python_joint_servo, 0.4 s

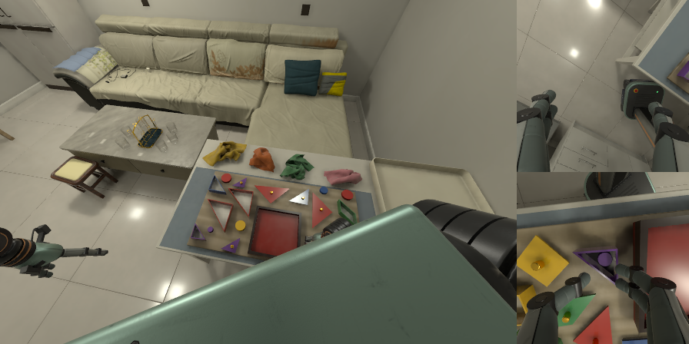R joints -46 23 119 17 -71 -46, 171 -305 848, 2 2 -100, 55 84 2, 35, tips 0 -27 145, 12 25 147, -12 25 147. L joints -15 71 105 68 -81 104, 379 492 1029, 0 0 -100, 0 -100 0, 126, tips 0 75 145, 12 -74 147, -12 -74 147. Torso joints 885. Base. Head -20 56. Camera 117 -22 1635, 53 -19 -83, -34 -94 0
right.servo_j([-0.795, 0.393, 2.083, 0.304, -1.241, -0.797])
right.gripper.move(0.035)
right.move_thumb(0.000, -0.027, 0.145)
right.move_index(0.012, 0.025, 0.147)
right.move_middle(-0.012, 0.025, 0.147)
left.servo_j([-0.255, 1.241, 1.833, 1.190, -1.409, 1.821])
left.gripper.move(0.126)
left.move_thumb(0.000, 0.075, 0.145)
left.move_index(0.012, -0.074, 0.147)
left.move_middle(-0.012, -0.074, 0.147)
torso.move(0.885)
base.move(0.000, 0.000, 0.000)
head.move(-0.349, 0.976)

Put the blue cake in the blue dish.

right.servo_j([-0.565, 0.614, 1.899, 0.545, -1.261, -0.638])
right.gripper.move(0.051)
right.move_thumb(0.000, -0.035, 0.145)
right.move_index(0.012, 0.034, 0.147)
right.move_middle(-0.012, 0.034, 0.147)
left.servo_j([-0.257, 1.243, 1.833, 1.192, -1.406, 1.821])
